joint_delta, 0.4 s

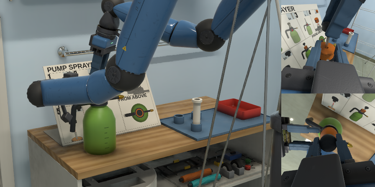R joints -32 34 78 0 -95 0, 590 104 278, 23 15 -96, 53 -85 0, 36. L joints 17 18 60 85 -89 -101, 577 139 241, 30 -95 -8, -95 -30 1, 32. Torso joints 830. Base. Camera -645 895 594, 76 -60 -26, -62 -78 -1

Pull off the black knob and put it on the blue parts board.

R499501501499499501464 L457507483509543493500 B500500500
